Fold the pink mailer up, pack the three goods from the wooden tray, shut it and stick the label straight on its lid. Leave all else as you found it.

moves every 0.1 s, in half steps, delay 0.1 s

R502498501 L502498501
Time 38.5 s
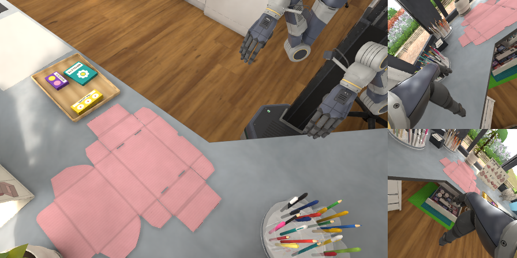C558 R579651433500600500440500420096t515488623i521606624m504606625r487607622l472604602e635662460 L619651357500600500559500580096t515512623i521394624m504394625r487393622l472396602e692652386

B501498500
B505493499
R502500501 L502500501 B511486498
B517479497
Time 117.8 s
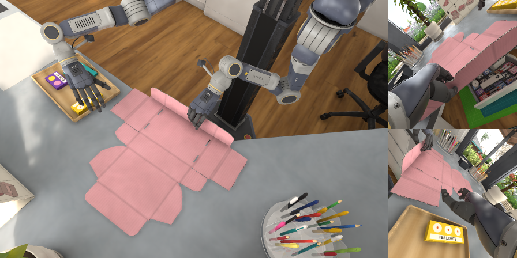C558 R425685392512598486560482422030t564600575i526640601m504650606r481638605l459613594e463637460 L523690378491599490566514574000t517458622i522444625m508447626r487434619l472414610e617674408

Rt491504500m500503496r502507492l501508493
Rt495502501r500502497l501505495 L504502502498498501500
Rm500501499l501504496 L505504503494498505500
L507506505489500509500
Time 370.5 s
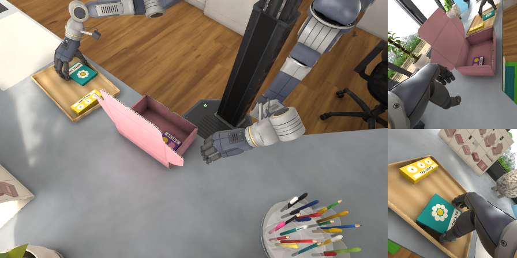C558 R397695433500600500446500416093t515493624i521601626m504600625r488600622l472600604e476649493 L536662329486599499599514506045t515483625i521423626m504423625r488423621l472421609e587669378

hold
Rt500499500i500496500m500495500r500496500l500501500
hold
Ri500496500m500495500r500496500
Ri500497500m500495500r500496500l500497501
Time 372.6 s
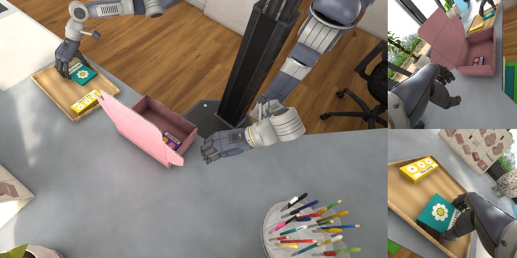C558 R397690432500600500446500416079t516496625i520589625m504589625r487589622l472587610e475648494 L536663329486599499599514506045t515483625i521423626m504423625r488423621l472421609e587669378

R518426487500502500500
R533434474
R543438465500502500500
R547442459500504500500t498531501
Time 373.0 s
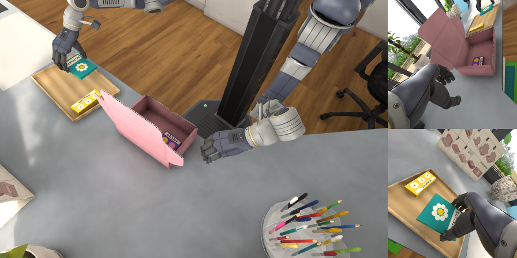C558 R404676426500600500445500417078t516496625i520589625m504589625r487589622l472587610e474646495 L536662329486599499599514506045t515483625i521423626m504423625r488423621l472421609e587669378

R552454457
R560468456499502498500e500502497
R564482452
R567492449
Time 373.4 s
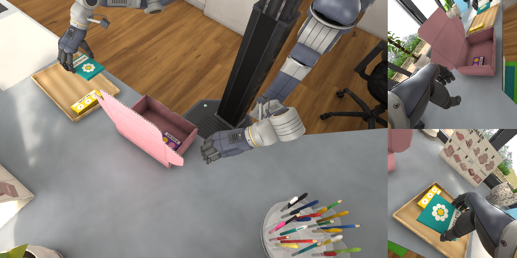C558 R417670416500600500443500418079t515496625i520589625m504589625r487589622l472587610e475647494 L536662329486599499599514506045t515483625i521423626m504423625r488423621l472421609e587669378

R569496445500500500500
R566496445500502500500e501510480
R567494446
R569492448
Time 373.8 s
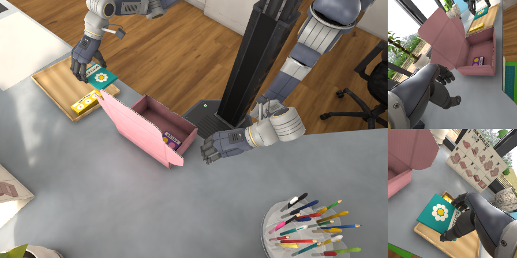C558 R430669405500600500443500418078t515496625i520589625m504589625r487589622l472587610e476650490 L536662329486599499599514506045t515483625i521423626m504423625r488423621l472421609e587669378

R566488448
R563488450500502500500e489500470
R564492452
R565496453
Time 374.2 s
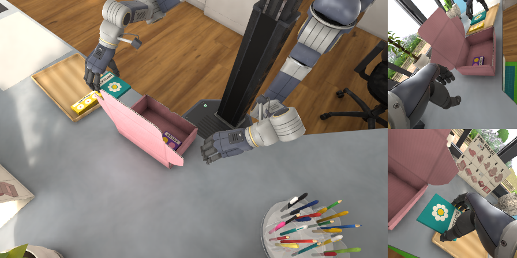C558 R444668393500600500442500419078t515496625i520589625m504589625r487589622l472587610e474651483 L536663329486599499599514506045t515483625i521423626m504423625r488423621l472421609e587669378

R567500452
R564502449e491500460
R564502449
R564502449
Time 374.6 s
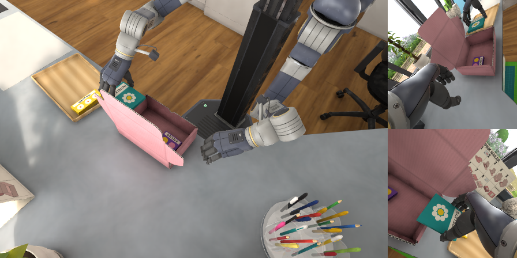C558 R458668382500600500442500419078t515496625i520589625m504589625r487589622l472587610e473652474 L536663329486599499599514506045t515483625i521423626m504423625r488423621l472421609e587669378

R564502449
R564506452e497496452
R556518461
R543532470
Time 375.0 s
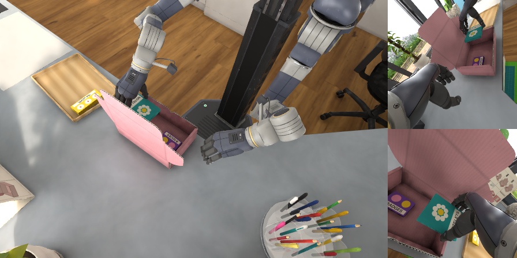C558 R472671371500600500442500419078t514496625i520589625m504589625r487589622l472587610e473652463 L536662329486599499599514506045t515483625i521423626m504423625r488423621l472421609e587669378

R528550483
R514564495
R504568502e524524521
R500564503
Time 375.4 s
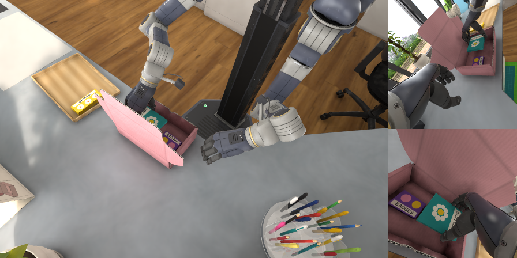C558 R475686369500600500442500419078t514496625i520589625m504589625r487589622l472587610e479657465 L536663329486599499599514506045t515483625i521423626m504423625r488423621l472421609e587669378

R500540503
hold
hold
hold
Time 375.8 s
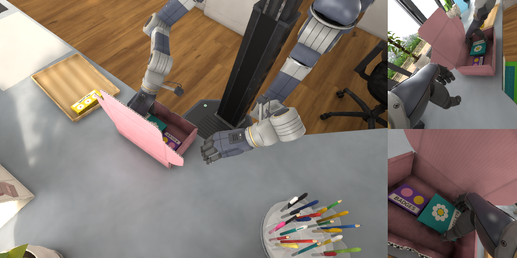C558 R475689369500600500442500419078t514496625i520589625m504589625r487589622l472587610e481659466 L536663329486599499599514506045t515483625i521423626m504423625r488423621l472421609e587669378

R500498503
hold
R501504502
R504508502t500530501i501483499r500495500
R504510502
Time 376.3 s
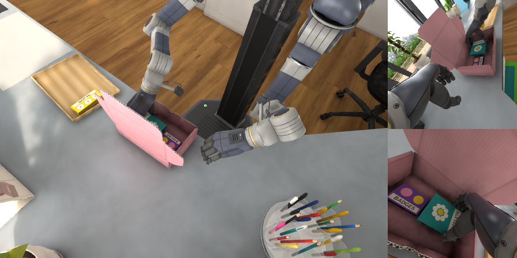C558 R475690369500600500442500419078t514496625i520589625m504589625r487589622l472587610e481659467 L536663329486599499599514506045t515483625i521423626m504423625r488423621l472421609e587669378

R503510503
R503510503
R503512500
R502512499
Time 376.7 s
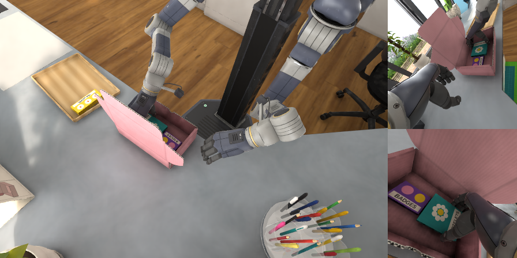C558 R476693369500600500442500419078t514495625i521589625m504589625r487589622l472587610e483660467 L536662329486599499599514506045t515483625i521423626m504423625r488423621l472421609e587669378

R502510499
R501510502
R501508502
R501506502
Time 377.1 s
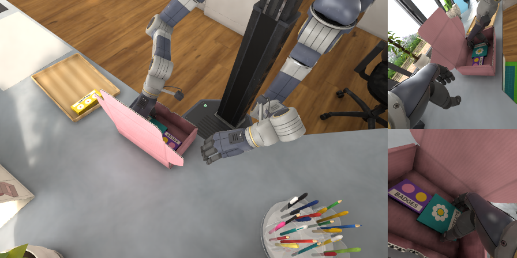C558 R476695369500600500442500419078t514495625i521588625m504589625r487589622l472587610e484661468 L536662329486599499599514506045t515483625i521423626m504423625r488423621l472421609e587669378

R501498502
hold
hold
hold
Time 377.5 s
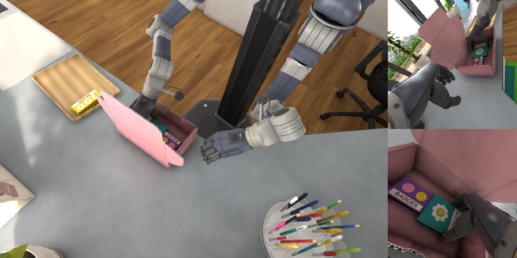C558 R476695369500600500442500419078t514495625i521588625m504589625r487589622l472587610e484661468 L536663329486599499599514506045t515483625i521423626m504423625r488423621l472421609e587669378

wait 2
Rt501520502i499489500m500495500r500497500
Rt500504501i500498500m500499500r500499500
Rt500499500i500501500m500501500r500501500l500501500
Rt500498500i500502500m500502500r500503500
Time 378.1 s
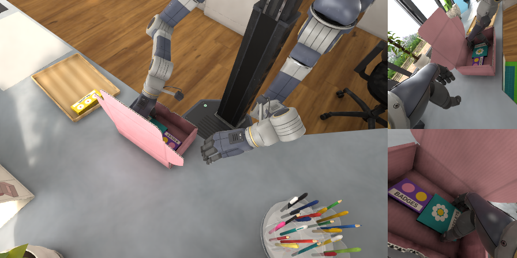C558 R476695369500600500442500419081t515494625i521589625m504589625r487589622l472587610e484661468 L536662329486599499599514506045t515483625i521423626m504423625r488423621l472421609e587669378

Rt500498500i500503500m500504500r500504500l500503499
Rt500497499i500507500m500507500r500507500l500506498
Rt500497499i500509501m500512500r500512500l500510496
Rl500510495
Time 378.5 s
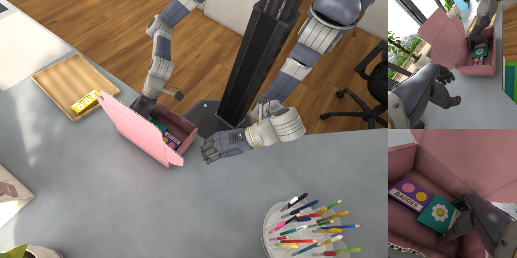C558 R476695369500600500442500419090t515490624i521595626m504595625r487595622l472593608e484661468 L536662329486599499599514506045t515483625i521423626m504423625r488423621l472421609e587669378

Ri500505500l500508496
Rt500501500i500503499
Rt500502501
R503496500
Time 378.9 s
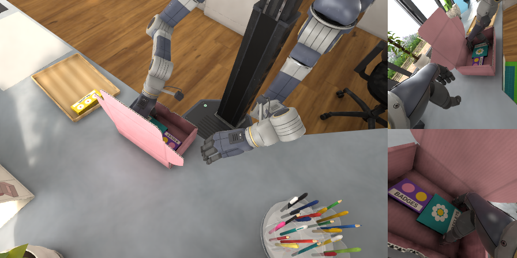C558 R476695369500600500442500419096t515490623i521603625m504603625r487603622l473601604e484661468 L536663329486599499599514506045t515483625i521423626m504423625r488423621l472421609e587669378

R503486500
R504464499
R506442500
R503424500
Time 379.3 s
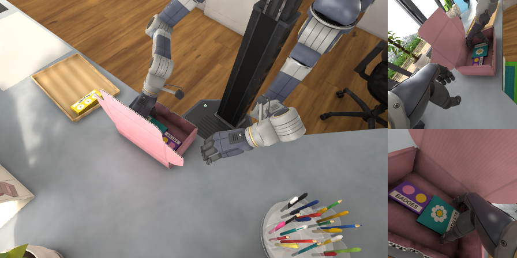C558 R476688369500600500442500419096t515491624i521603625m504603625r487603622l473601604e481659466 L536663329486599499599514506045t515483625i521423626m504423625r488423621l472421609e587669378

R500426500e467470478
R500456503
hold
hold
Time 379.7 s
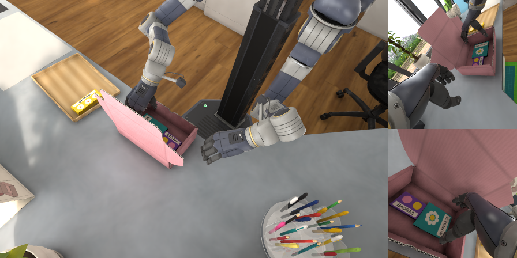C558 R476678369500600500442500419096t515491624i521603625m504603625r487603622l473601604e477655463 L536663329486599499599514506045t515483625i521423626m504423625r488423621l472421609e587669378

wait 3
R500500500
hold
R501500502
hold
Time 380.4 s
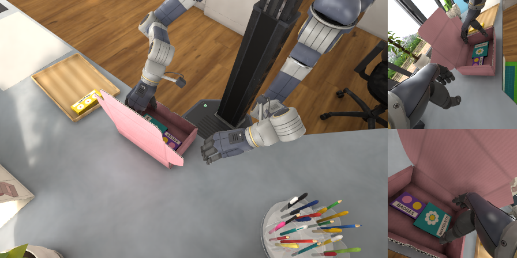C558 R476678369500600500442500419096t515491624i521603625m504603625r487603622l473601604e477655463 L536663329486599499599514506045t515483625i521423626m504423625r488423621l472421609e587669378

hold
R484474522500488503500t500507500i500493500m500494500r500495500l500495503
R466454540501478504500t500513500i500487500m500488500r500489500l500490505
R452460545501472504500t500513500i500488500m500488500r500489500l500490504
R448476543501468504500t500512500i500488500m500488500r500489500l500490503
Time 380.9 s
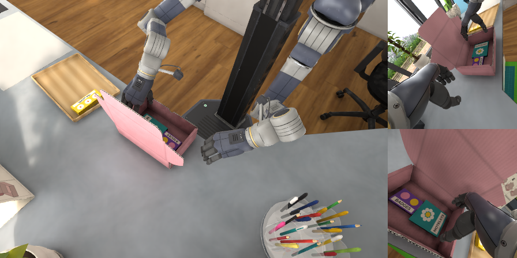C558 R471672374498600500451499413078t515500624i521593625m504595625r487595622l473594607e474653470 L536662329486599499599514506045t515483625i521423626m504423625r488423621l472421609e587669378

R448488541501466504500t500507500i500489500m500488500r500489500
R449496536502464506500t500507500i500495500m500495500r500490500e486482547
R452498537501464507500t500505500i500496500m500495500r500495500l499502499
R452498537501466507500t500505500m500499500r500497500l499500498
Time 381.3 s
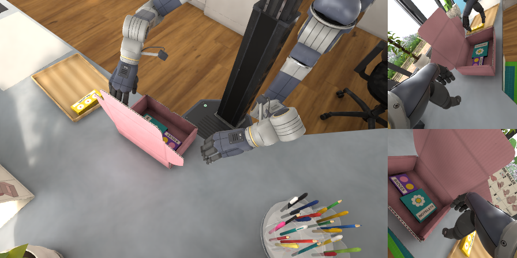C558 R459670383494600500477499403057t515510624i521582625m504583625r487583622l473583611e472650481 L536663329486599499599514506045t515483625i521423626m504423625r488423621l472421609e587669378

R451498538502466506500t501513499i500492499m500496499
R449498539501464504500t500503500i500498500m500499500
R449496536500464506500t500498500i500501500m500499500
R451498529501464507500
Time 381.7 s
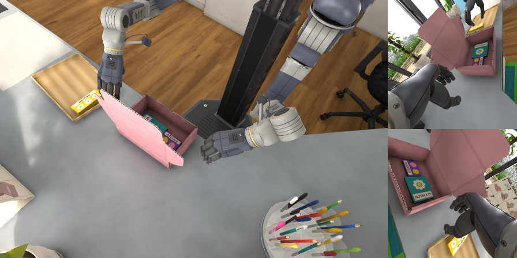C558 R447670391490599499503499400046t516518624i521578625m504581625r487581622l473583609e471646487 L536662329486599499599514506045t515483625i521423626m504423625r488423621l472421609e587669378

R455502521501464507500
R458508513498466507500e483478496
R460510509497466505500
R461512507497464505500
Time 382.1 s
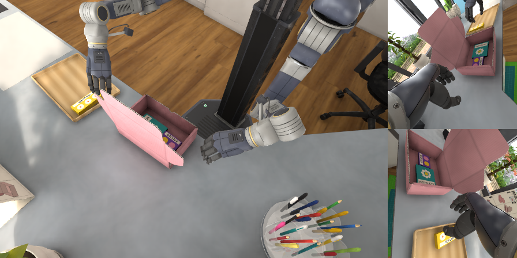C558 R437671395486599495530499405051t515514624i521580625m504581625r487581622l473583609e467641486 L536662329486599499599514506045t515483625i521423626m504423625r488423621l472421609e587669378

R463514506498464507500
R463514506498466507500
R461512507497466505500
R460512509495464507500
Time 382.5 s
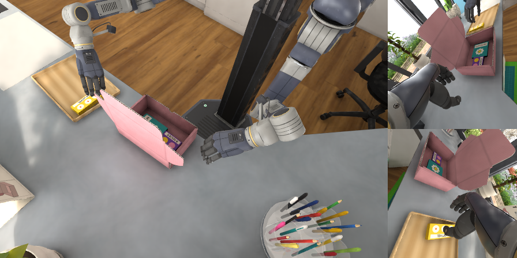C558 R427675396484598488558499418051t515514624i521580625m504581625r487581622l473583609e463638481 L536662329486599499599514506045t515483625i521423626m504423625r488423621l472421609e587669378

R464518508495466507500
R467528505498468507500
R476548497497470505500
R485558489498476504500
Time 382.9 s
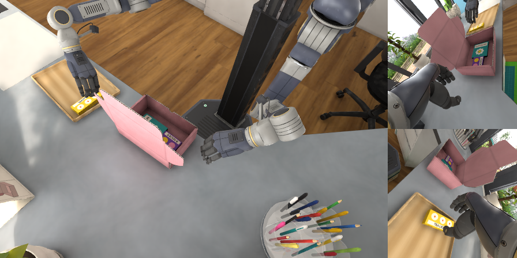C558 R419680397484597481574500433051t515514624i521580625m504581625r487581622l473583609e460634472 L536662329486599499599514506045t515483625i521423626m504423625r488423621l472421609e587669378

R495540494500486503500
hold
hold
R503498500
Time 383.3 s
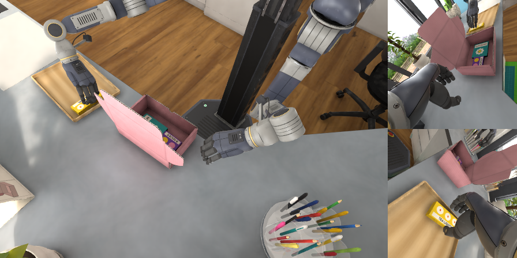C558 R418687395485597479580500440051t515514624i521580625m504581625r487581622l473583609e460634468 L536662329486599499599514506045t515483625i521423626m504423625r488423621l472421609e587669378

hold
hold
hold
hold
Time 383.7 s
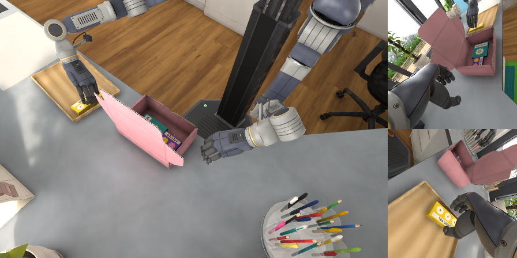C558 R418687395484597479580500440051t515514624i521580625m504581625r487581622l473583609e460634468 L536662329486599499599514506045t515483625i521423626m504423625r488423621l472421609e587669378

hold
R503496500
R503496500
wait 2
R501500502
R500504503
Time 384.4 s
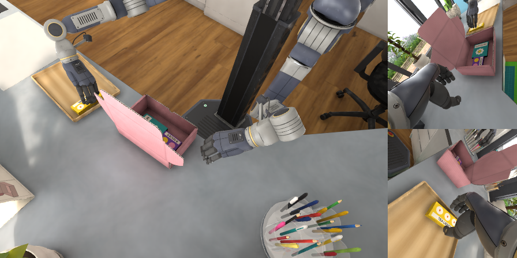C558 R418687395484597479580500440051t515514624i521580625m504581625r487581622l473583609e460634468 L536662329486599499599514506045t515483625i521423626m504423625r488423621l472421609e587669378

R500508503
R500510503
R500510503
R500510503
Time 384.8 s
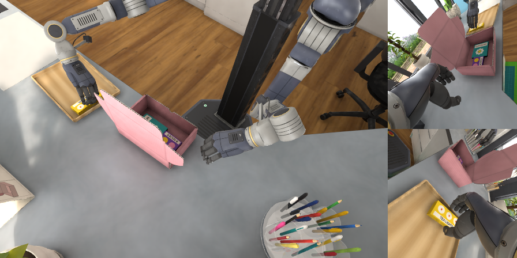C558 R417690396484597479580500440051t515514624i521580625m504581625r487581622l473583609e460634467 L536662329486599499599514506045t515483625i521423626m504423625r488423621l472421609e587669378

R500510503
R501510502
R501510502e499496496
R501510502
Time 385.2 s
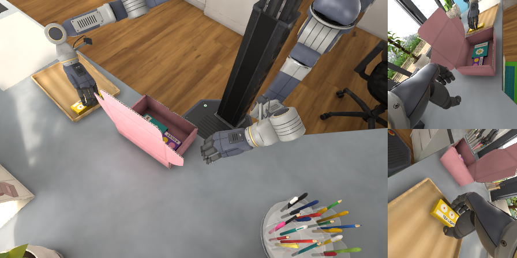C558 R417692396485597479580500440051t515514624i521580625m504581625r487581622l473583609e461634466 L536662329486599499599514506045t515483625i521423626m504423625r488423621l472421609e587669378

R501510502
R503510500
R503506500
hold
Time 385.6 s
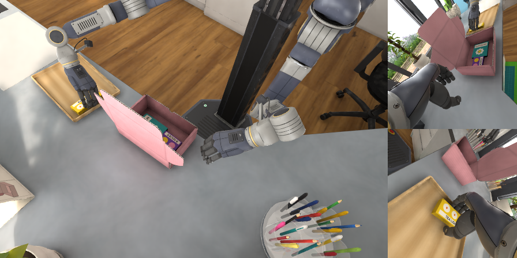C558 R417694396484597479580500440051t515514624i521580625m504580625r487581622l473583609e461634465 L536662329486599499599514506045t515483625i521423626m504423625r488423621l472421609e587669378

hold
Rt500503500i500497500m500497500r500496500l500495500
Rt500505500i500495500m500495500r500495500l500493500
Ri500495500r500495500
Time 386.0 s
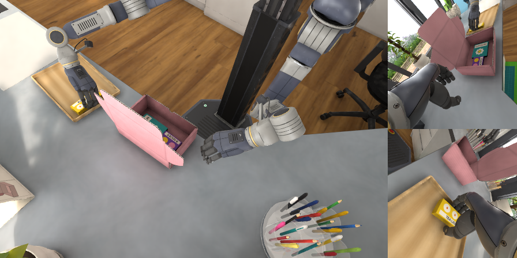C558 R417695396485597479580500440047t515516624i521578625m504578625r487578622l473579609e461635465 L536663329486599499599514506045t515483625i521423626m504423625r488423621l472421609e587669378

Rt500504500i500495500m500496500r500495500l500494500
Rt500499500i500495500m500500501r500494500l500494500
Rt500503500i500499500l500497500
Rt501516497i500494499m500497499r500498499
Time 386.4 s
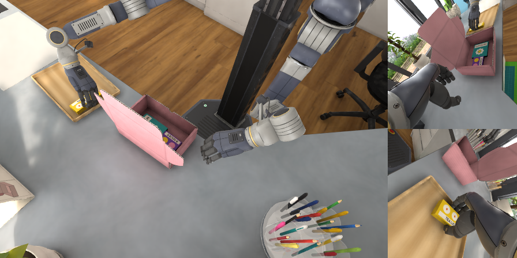C558 R417695396484597479580500440044t515516624i521574625m504576626r487573622l473572609e461635465 L536662329486599499599514506045t515483625i521423626m504423625r488423621l472421609e587669378

Rt502529493i500489498m500493498r500497499
Rt502532491i499485497m500492498r501495499
Rt501531491i499482496m501491498r501495499l500499500
Rm501490498l500498500
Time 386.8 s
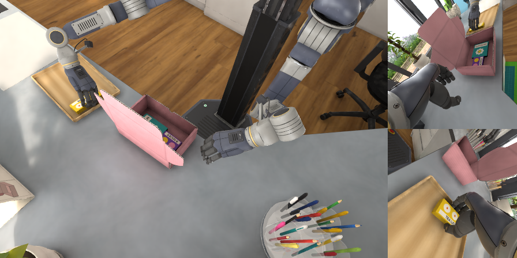C558 R417695396484597479580500440039t516521624i521575625m504574625r487573622l473572609e461634465 L536662329486599499599514506045t515483625i521423626m504423625r488423621l472421609e587669378

hold
hold
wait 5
R507466505
R511434506500504500500
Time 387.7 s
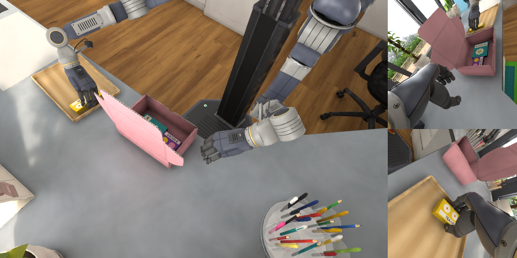C558 R417692396484597479580500440038t516520624i521574625m504574625r488573622l473571609e461634467 L536663329486599499599514506045t515483625i521423626m504423625r488423621l472421609e587669378

R514434507500514500500
R519450507500524500500e505508549
R524460506500530500500
R528462505500534500500
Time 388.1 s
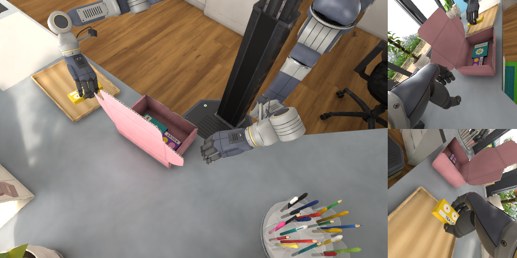C558 R421680398481597483569501428038t516520624i521574625m504574625r488573622l473571609e462636478 L536662329486599499599514506045t515483625i521423626m504423625r488423621l472421609e587669378

R529462506499536498500
R529464506499534498500t500531491i500482496
R532468503500534500500
R536472498500536500500e515510529
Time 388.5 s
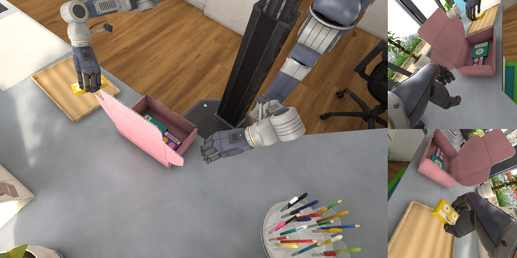C558 R427673399477597488547500412038t516520624i521574625m504574625r488573622l473571609e466640487 L536662329486599499599514506045t515483625i521423626m504423625r488423621l472421609e587669378

R540480488500536500500
R545488482500534500500
R547494477499534498500
R545494479500536500500
